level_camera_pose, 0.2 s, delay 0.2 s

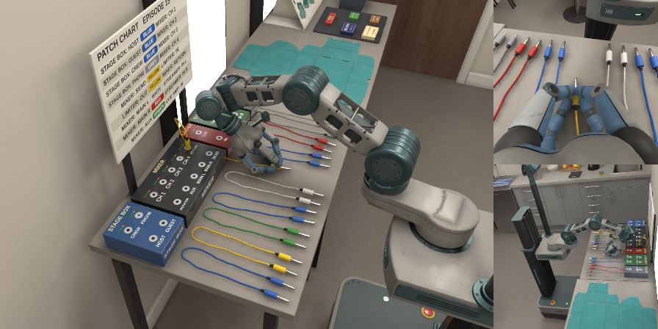R 97 882 951, 73 67 -13, -59 53 -61, 13, tips 0 -11 159, 11 0 159, 0 21 157, -22 0 157. Base. Camera 1758, 1 68 73, 100 -2 0
R524721488573567487441553439013t500500500i500500500m500500500r500500500 B500500500

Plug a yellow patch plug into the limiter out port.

R524721488573567487441553439000t500508496i488500493m500490496r509500496
